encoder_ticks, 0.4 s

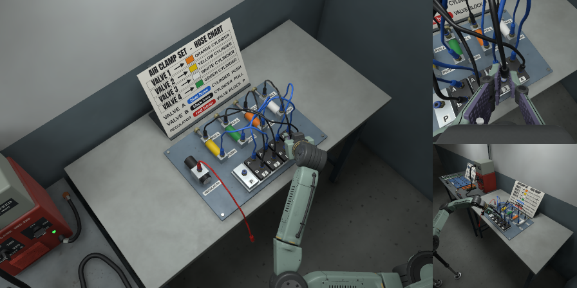R joints -78 91 66 114 -82 -72 -29, 783 132 1017, 67 -13 -73, -16 -99 3, 13. Torso joints 620. Base. Camera 185 543 2236, 48 -12 -87, -32 -95 -5
1166,3088,2802,3340,1117,1226,1716,13,620,0,0,2048

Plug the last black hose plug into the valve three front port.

1162,3032,2873,3368,1213,1277,1713,0,621,0,0,2048
